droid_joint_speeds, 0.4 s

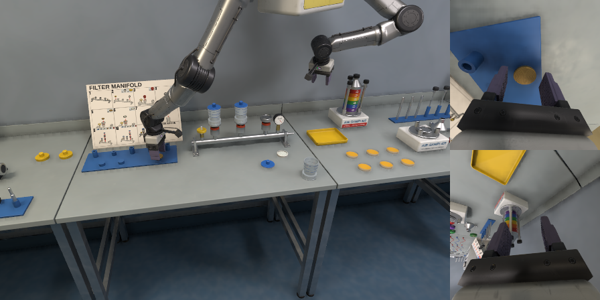R joints -57 23 -38 136 -42 -92 123, -10 -209 287, 9 -41 -91, 98 21 0, 53. L joints 6 32 -23 51 42 -53 30, 345 467 41, -1 0 -100, -59 81 0, 58. Torso joints 690. Base. Camera -655 1033 732, 61 -59 -52, -70 -71 -1

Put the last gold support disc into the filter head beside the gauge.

[0.00, 0.00, 0.00, 0.00, 0.00, 0.00, 0.00, 0.43, 0.05, -0.05, -0.01, -0.17, 0.02, 0.08, -0.09, 0.38, 0.000, 0.000, 0.000, 0.000]
